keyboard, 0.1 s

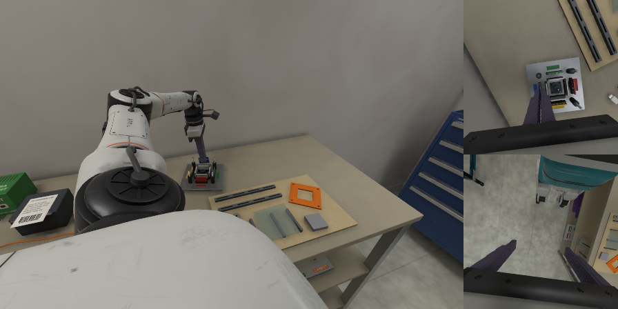R 319 188 -83, 0 100 0, -34 0 94, 128. L -123 474 700, 10 99 0, -1 0 -100, 4. Base. Head 70 33. Camera 1393, 0 54 84, 100 0 0

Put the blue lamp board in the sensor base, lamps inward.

L> f3 x3
